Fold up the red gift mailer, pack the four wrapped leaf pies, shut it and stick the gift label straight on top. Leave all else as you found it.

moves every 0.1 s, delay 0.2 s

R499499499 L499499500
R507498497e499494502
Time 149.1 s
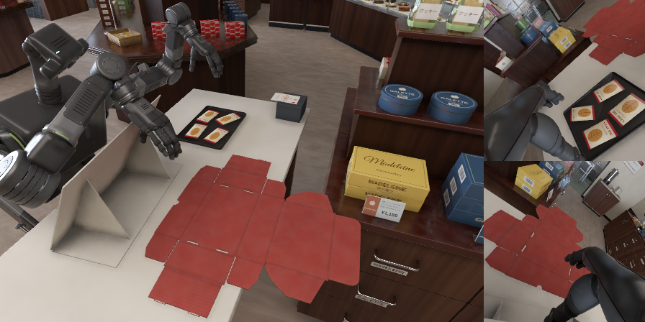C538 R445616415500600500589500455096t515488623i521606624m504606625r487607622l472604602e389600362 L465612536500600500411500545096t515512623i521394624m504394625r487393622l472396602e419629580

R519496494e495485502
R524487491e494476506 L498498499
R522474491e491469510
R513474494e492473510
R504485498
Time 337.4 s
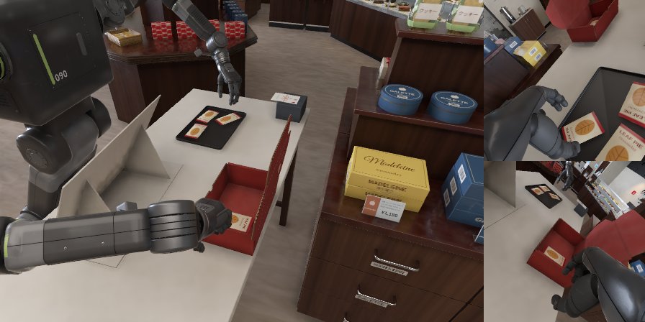C538 R481629350503599510532490594025t515519624i515574625m506544575r490540566l478539560e399580310 L487639531491599492436500577065t515493625i524413626m506413626r490460566l479461559e423538563

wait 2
L500515498500501500500t500498500m500501500
L500531498500503500500t500494500i500502500m500503499r500500499l500500499
L500539498500504500500t500499500i499500500m500501500r499500500l500500501
L501536499500503499500t500502500i500501500r500500501l500500501
L500530499t500503500m500499500r500500501
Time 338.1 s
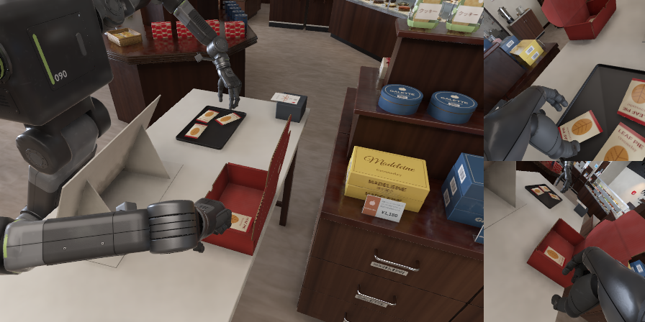C538 R481629350503599510532490594025t515519624i515574625m506544575r490540566l478539560e399580310 L487645531490599492438500578062t515491625i524414626m506414626r490460566l479461559e425543562

L500520499
L500512499
L499507498
L499503499
L498501500501500500500
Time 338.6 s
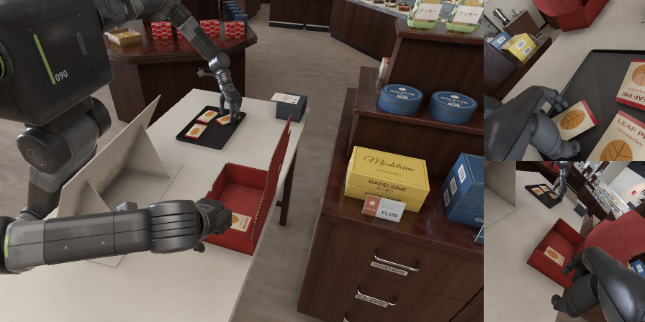C538 R481630350503599510532490594025t515519624i515574625m506544575r490540566l478539560e399580310 L487660530491599492440501580063t515492625i524414626m506414625r490460566l479461560e429554561

hold
L499501500m500499501
hold
Lt500498500i500502500m500502501
Lt500492500i500507500m500508501
Lt500499500i500503500m500504501
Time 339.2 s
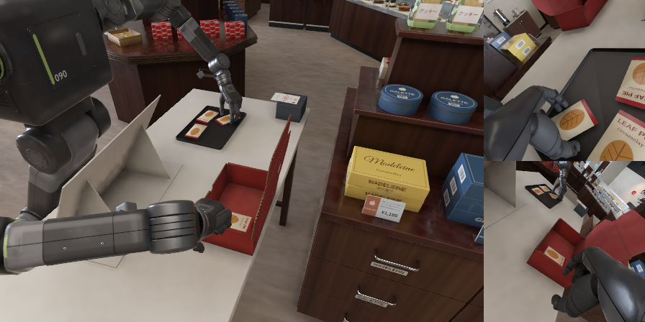C538 R481630350503599510532490594025t515519624i515574625m506544575r490540566l478539560e399580310 L487660530492599492440501580062t515492625i524415626m506415625r490460566l479461560e429555561

L498501500t500495500i500501500m500504500r500500499l500500499
Lt500491499i499504499m499506499r500500497l500500497
Lt501488499i499505499m499507499l501500497
Lr500500497
Lt501489499i500507500m500507500r500500497l501499498
Lr500500497l500500498
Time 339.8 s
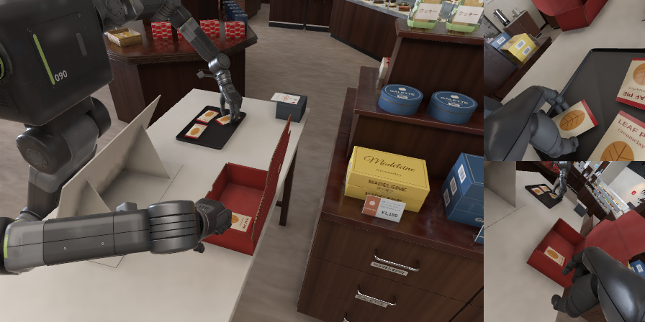C538 R481630350503599510532490594025t515519624i515574625m506544575r490540566l478539560e399580310 L487660530492599492440501580051t515485624i523419625m506419625r490460564l479461557e429555561

Lt500490499i500507500m500508500r500500497l500500498
Lt500489498m500508499r500500497l500500498
hold
Li499506499r500499497l500499498
L498499500
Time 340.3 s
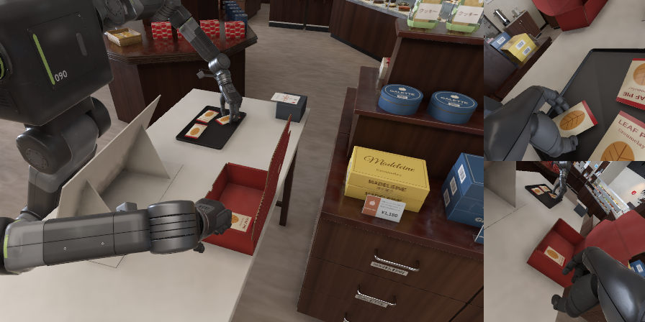C538 R481630350503599510532489594025t515519624i515574625m506544575r490540566l478539560e399580310 L488660530492599492440501580047t515483624i524422626m506421625r490460560l479460554e429555561

L498493500
L498485501r500499499l500499499
L499476500
L500470499
L501468499r499499499l500500499
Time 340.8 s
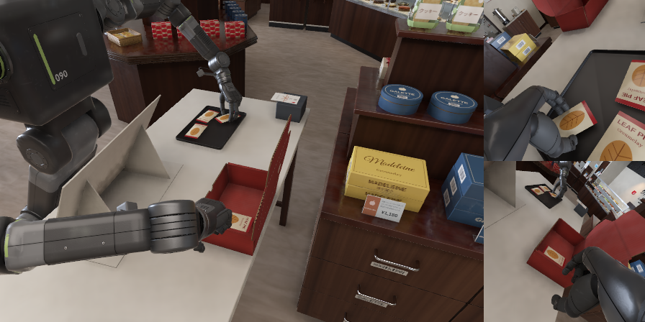C538 R481630350503599510532490594025t515519624i515574625m506544575r490540566l478539560e399580310 L487658531491599493440500580045t515483624i523423625m506423625r490459557l478459552e428553561

L501471499
L500482499
hold
L499498500
hold
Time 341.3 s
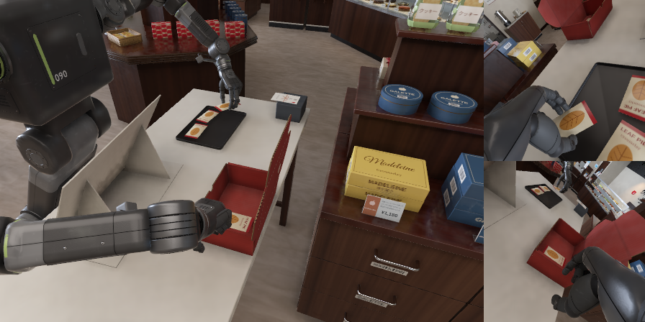C538 R481629350503599510532490594025t515519624i515574625m506544575r490540566l478539560e399580310 L487644530491599493440500580045t515482624i523423625m506423625r490458556l478458551e425543562

L500497497500501500500
L505489481500504500500
L510479465500507500500
L513475456501509499500
L513475453501510499500
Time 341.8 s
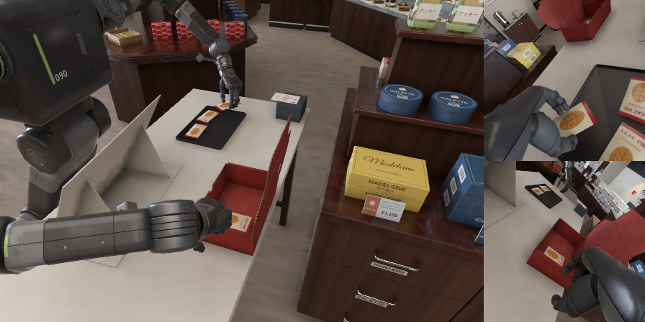C538 R481629350503599510532490594025t515519624i515574625m506544575r490540566l478539560e399580310 L488642528491599493442500581044t515482624i523423625m506423625r490458556l478458551e425543562

L513476452500510499500
L512478453500510499500
L511481452500510499500
L512483452500510498500e522526489
L511485452500511498500e526526485
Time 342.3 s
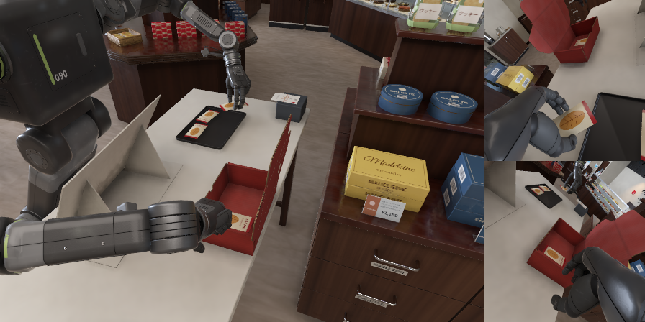C538 R481630350503599510532490594025t515519624i515574625m506544575r490540566l478539560e399580310 L495630504491599496457500590044t515482624i523423625m506423625r490458556l478458551e429550561

L510486450500511499500e529527481
L507488449500511499500e529529478
L507489448500511498500e531526474
L506492447500512498500
L506495447500512498500
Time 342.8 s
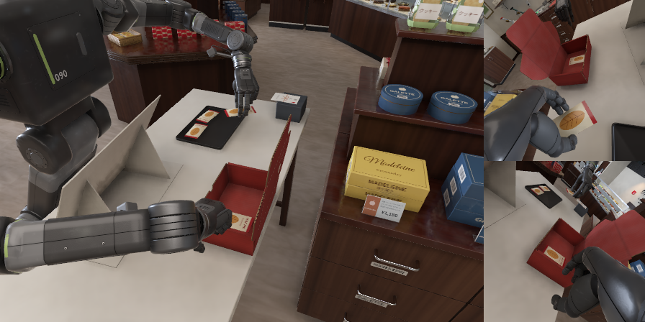C538 R481630350503599510532490594025t515519624i515574625m506544575r490540566l478539560e399579310 L500623477493600497476501597044t515482624i523423625m506423625r490458556l478458551e443565552

L505499447500512499500
L504502448500511499500
L503504448500511498500
L502507449500512498500
L501511449500512498500
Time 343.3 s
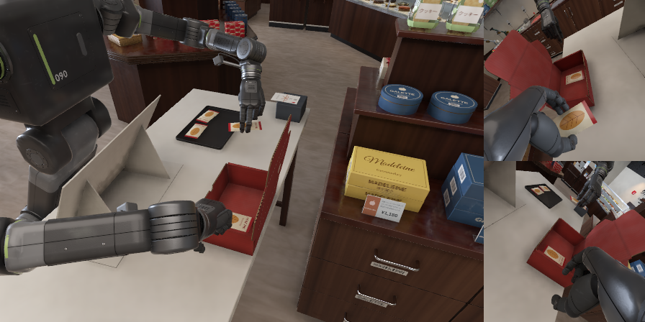C538 R481630349503599510532490594025t515519624i515574625m506544575r490540566l478539560e399579310 L504622449494600499498501600044t515482624i523423625m506423625r490458556l478458551e459576533

L499514450500512498500
L498516451499512498500e516508454
L497518453499511498500
L495521453499511498500
L494521457500510498500
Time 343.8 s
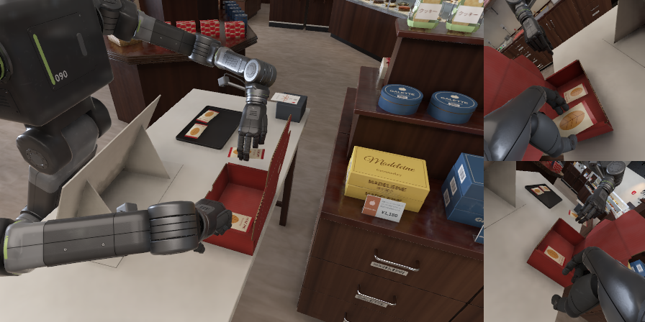C538 R481630349503599510532489594025t515519624i515574625m506544575r490540566l478539560e399579310 L504629422497600500520500598044t515482624i523423625m506423625r490458556l478458551e470583509

L495513473500506499500
L498504491
L499499502499500499500
L499499503
L500502502
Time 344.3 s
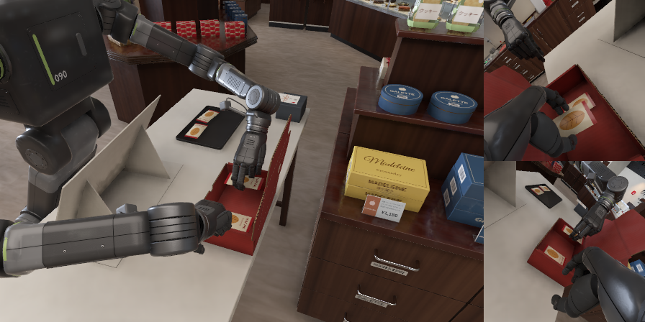C538 R481630349503599510532489594025t515519624i515574625m506544575r490540566l478539560e398579310 L502637404498600501533500594044t515482624i523423625m506423625r490458556l478458551e472586491

L500516500
L500531500
L499541501
L499544502
L498536502
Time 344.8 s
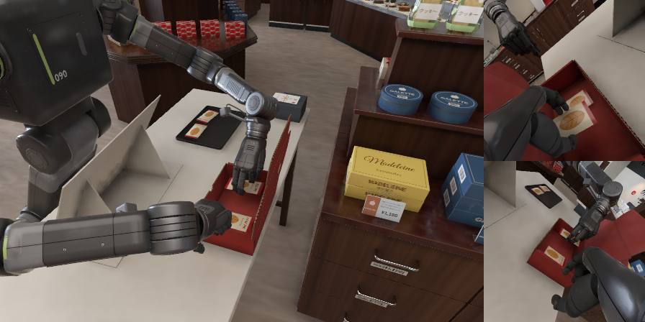C538 R481630349503599510532489594025t515519624i515574625m506544575r490540566l478539560e398579310 L502644405499600500533500594044t515482624i523423625m506423625r490458556l478458551e470589490

L499523501
L500511501
hold
hold
hold
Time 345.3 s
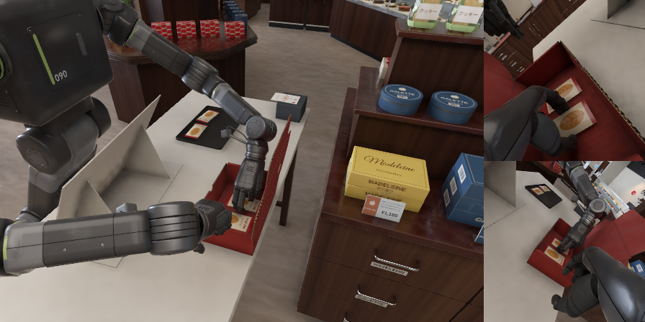C538 R481630349503599510532489594025t515519624i515574625m506544575r490540566l478539560e398579310 L502660405499600500533500594044t515482624i523423625m506423625r490458556l478458551e467595485

hold
L499499502
L499499503
L499499503
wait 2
Lt499492499i501504500r500499500
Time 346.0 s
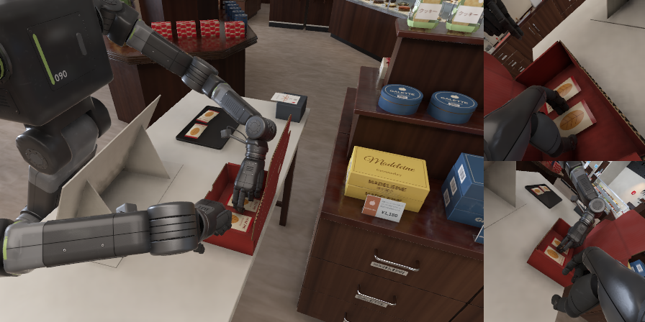C538 R481630349503599510532489594025t515519624i515574625m506544575r490540566l478539560e398579310 L502660405499600500533500594044t515482624i523423625m506423625r490458556l478458551e466595486

Lt500497500i500502500m500502500
Lt500501500i499500500m500499500r500501500
Li499499500m500499500r500501500
Lt500501500i500498500m500498500
Lt500501500i500497500m500498500
Lt500504500i500495500m500496500
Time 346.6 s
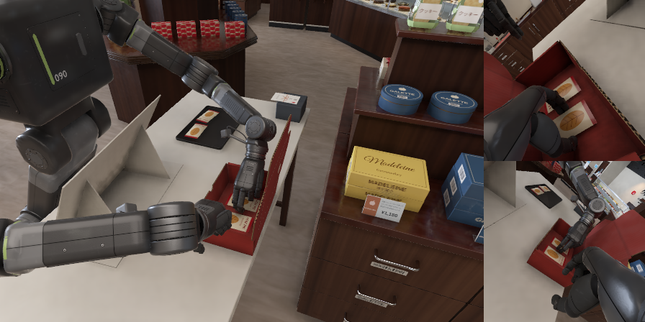C538 R481630349503599510532489594025t515519624i515574625m506544575r490540566l478539560e398579310 L502660406499600500533500594049t514485624i523421625m507421625r490458556l478458551e466595486

Lt501508500i500493500m500493500r500502503l500501501
Lr500501506l501502505
Lt500504500r500501505l501501504
Lt500501500l501501506
Lr500500502
Lr500500502l500501504
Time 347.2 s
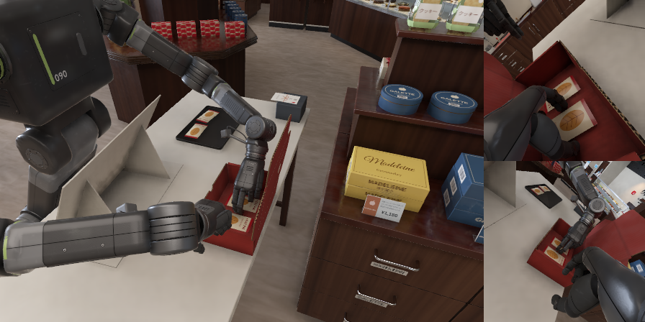C538 R481630349503599510532489594025t515519624i515574625m506544575r490540566l478539560e398579310 L502660406499600500533500594064t515493624i523414625m507414625r490460561l478460555e466595486

Li501500500r500500502l500500502
L499498501r500500502
L500491501r500500502
L500482501r500500502e507491505
L500471501
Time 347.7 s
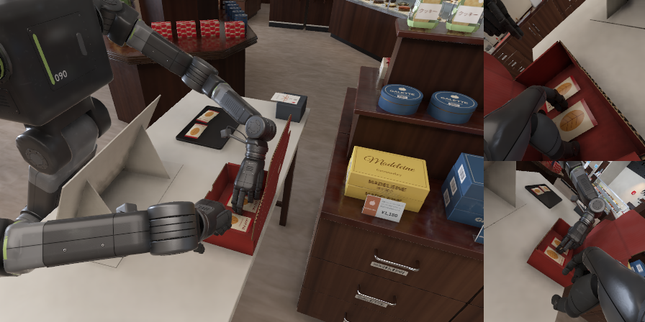C538 R481630349503599510532489594025t515519624i515574625m506544575r490540566l478539560e398579310 L502660406499600500533500594064t515493624i524414625m507414625r490460565l478461560e466595486

L499463501
L499459501
L500458502
L510460509499495498500
L522464518498489494500
